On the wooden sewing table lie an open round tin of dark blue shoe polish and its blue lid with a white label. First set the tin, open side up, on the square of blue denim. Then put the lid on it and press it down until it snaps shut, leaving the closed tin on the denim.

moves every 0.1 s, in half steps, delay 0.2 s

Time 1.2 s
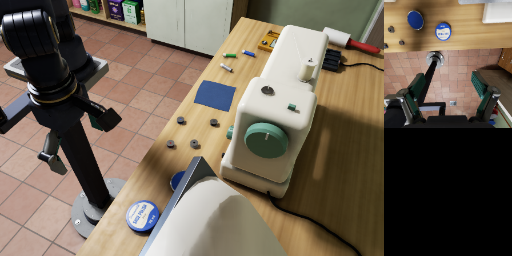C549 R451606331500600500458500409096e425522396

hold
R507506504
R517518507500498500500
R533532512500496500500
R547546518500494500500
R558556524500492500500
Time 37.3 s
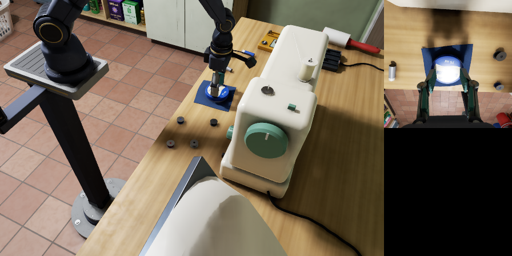C549 R522657434500600500466500406057e474544428

hold
hold
hold
R502506501
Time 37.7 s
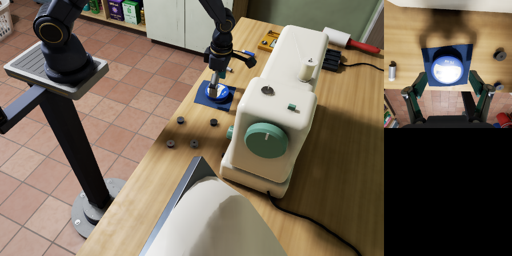C549 R522657434500600500466500406092e474544428

R500518500
R500526500
R500526500
R500518500
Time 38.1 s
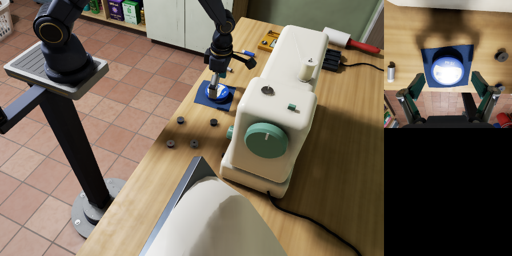C549 R522659434500600500466500406096e475545428

R500508500
hold
hold
R500500500500500500460
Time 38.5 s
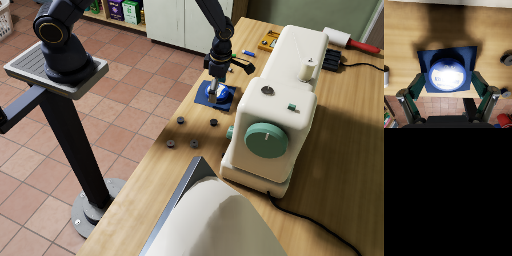C549 R522663434500600500466500406096e477547429

R500500500500500500460
R500500500500500500460
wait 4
R500500500500500500460
R500500500500500500460
R500500500500500500460
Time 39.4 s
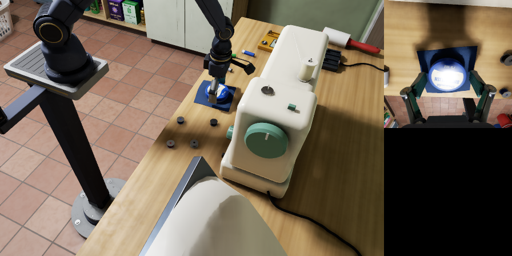C549 R522663434500600500466500406089e477547429

R500500500500500500490
R500500500500500500490
R500500500500500500490
hold
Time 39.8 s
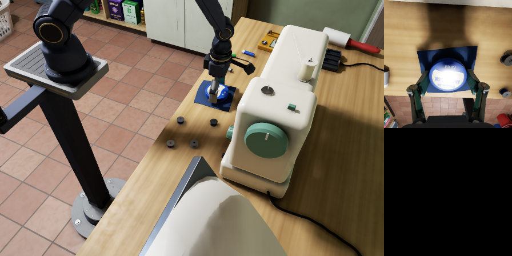C549 R522663434500600500466500406077e477547429

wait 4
R500486500
R500472500
R500470500
R500472500
R500482500
hold
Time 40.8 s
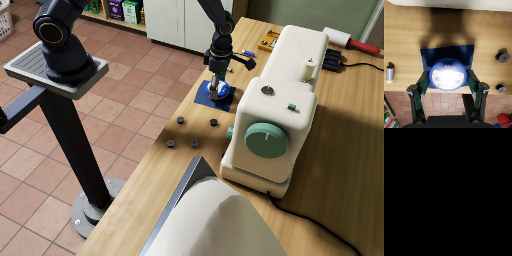C549 R522659434500600500466500406077e475544428

hold
hold
hold
R500510500
R500520500
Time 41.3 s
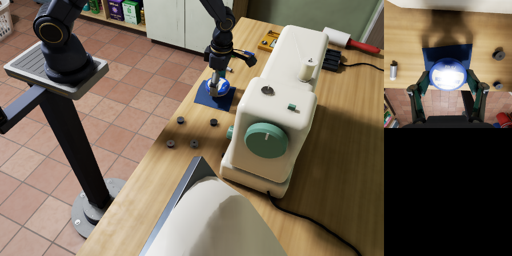C549 R522656434500600500466500406077e474543428

R500524500
R500522500
R500520500
R502514501
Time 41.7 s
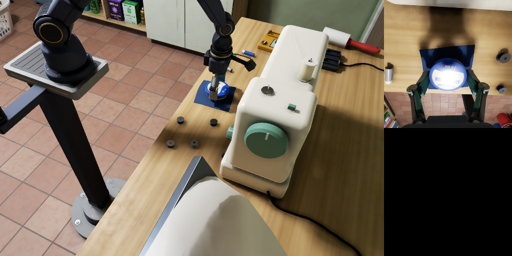C549 R522660434500600500466500406077e476545428

R500506500
hold
hold
hold
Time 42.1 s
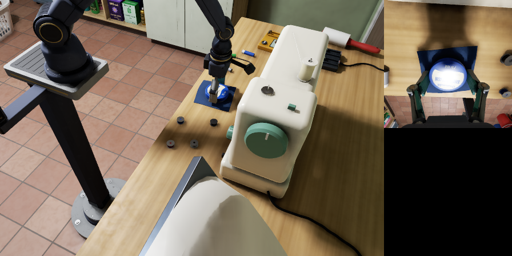C549 R522663434500600500466500406077e477547429

R500502500500500500519
hold
hold
hold
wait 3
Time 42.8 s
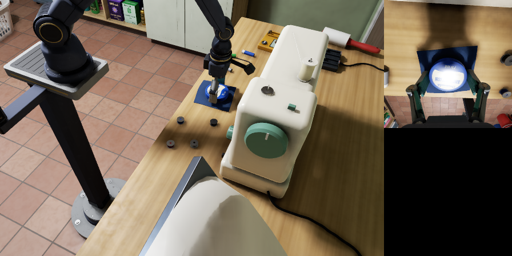C549 R522663434500600500466500406081e477547429

hold
hold
hold
R500490500
R500474500
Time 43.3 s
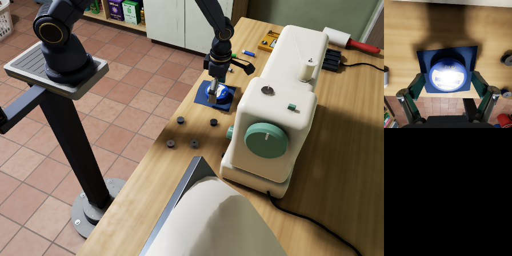C549 R522664434500600500466500406096e477547429

R497452501
R493428501
R480420498
R462426494
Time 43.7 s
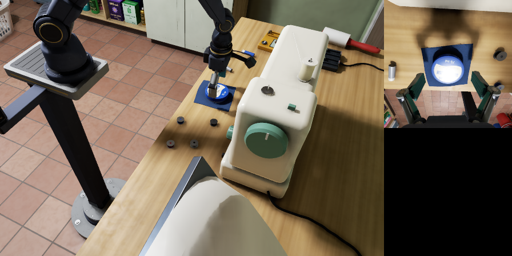C549 R522655434500600500466500406096e474543428

R457440494
R465460496
R479478497
R489492499
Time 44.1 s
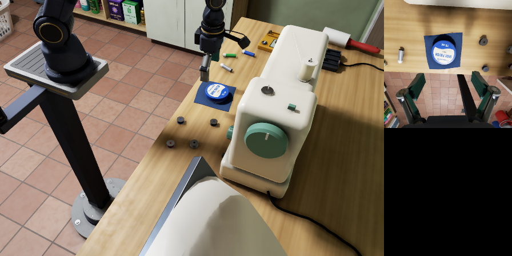C549 R514640433501600500466500406096e462532427

hold
hold
hold
hold
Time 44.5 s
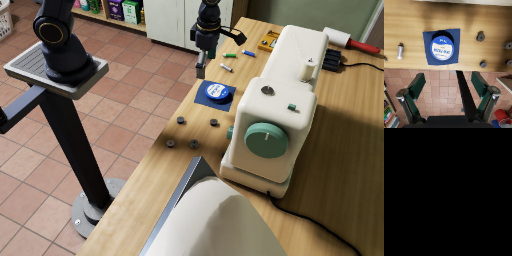C549 R512638433500600500466500406096e458530427

hold
hold
hold
hold
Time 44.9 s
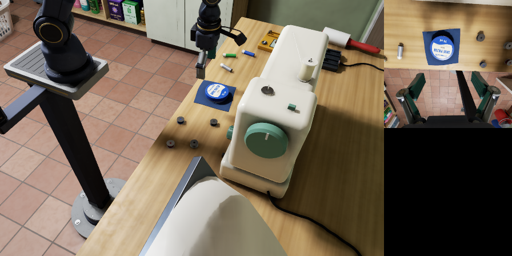C549 R512638433500600500466500406096e458530427

hold
hold
hold
hold
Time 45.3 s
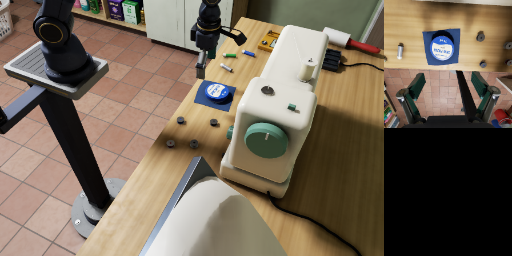C549 R512638433500600500466500406096e458530427

done
